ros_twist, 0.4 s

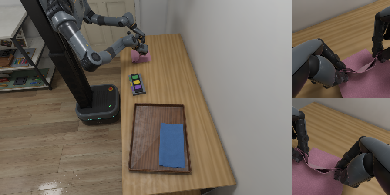R 507 -60 83, -11 37 -92, 99 5 -10, 0, tips 17 36 124, 24 49 124, 6 47 124, -14 43 57. L 503 40 83, -11 -38 -92, -99 5 10, 0, tips 17 -37 124, 24 -50 125, 6 -48 125, -14 -43 57. Base. Camera 437 -1127 953, 6 58 -81, 99 -11 -1

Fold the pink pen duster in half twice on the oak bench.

right_twist: {linear: {x: 0.064, y: 0.002, z: -0.058}, angular: {x: 0.00, y: 0.36, z: 0.00}}
right_gripper: {position: 0.001}
right_thumb: {thumb_x: 0.000, thumb_y: 0.000, thumb_z: 0.000}
right_index: {index_x: 0.000, index_y: 0.000, index_z: 0.000}
right_middle: {middle_x: 0.000, middle_y: 0.000, middle_z: 0.000}
right_ring: {ring_x: 0.000, ring_y: 0.000, ring_z: 0.000}
left_twist: {linear: {x: 0.064, y: 0.003, z: -0.059}, angular: {x: 0.01, y: 0.36, z: 0.00}}
left_gripper: {position: 0.000}
left_thumb: {thumb_x: 0.000, thumb_y: 0.000, thumb_z: 0.000}
left_index: {index_x: 0.000, index_y: 0.000, index_z: 0.000}
left_middle: {middle_x: 0.000, middle_y: 0.000, middle_z: 0.000}
left_ring: {ring_x: 0.000, ring_y: 0.000, ring_z: 0.000}
cmd_vel: {linear: {x: 0.000, y: 0.000}, angular: {z: 0.000}}
